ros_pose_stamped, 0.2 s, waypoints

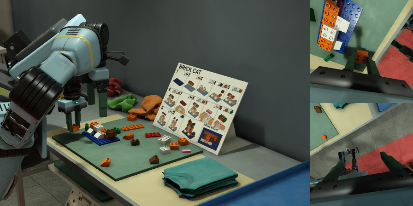R 316 -293 1139, 0 0 -100, 0 -100 0, 110. L 370 273 873, 0 0 -100, -90 -44 1, 31. Base. Camera -59 -1663 1613, 36 88 -31, 92 -38 -1
right_pose: {position: {x: 0.3159, y: -0.2934, z: 1.1395}, orientation: {x: 1.000, y: 0.000, z: 0.001, w: 0.000}}
right_gripper: {position: 0.1100}
left_pose: {position: {x: 0.3701, y: 0.2730, z: 0.8728}, orientation: {x: 0.848, y: -0.530, z: -0.001, w: 0.003}}
left_gripper: {position: 0.0306}
base: {forward: 0.0000, left: 0.0000, turn_left: 0.000}

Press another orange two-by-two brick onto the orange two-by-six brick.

right_pose: {position: {x: 0.3166, y: -0.2938, z: 1.1391}, orientation: {x: 1.000, y: 0.000, z: 0.001, w: 0.000}}
left_pose: {position: {x: 0.4114, y: 0.2586, z: 0.8884}, orientation: {x: 0.815, y: -0.580, z: 0.001, w: 0.002}}
left_gripper: {position: 0.0000}
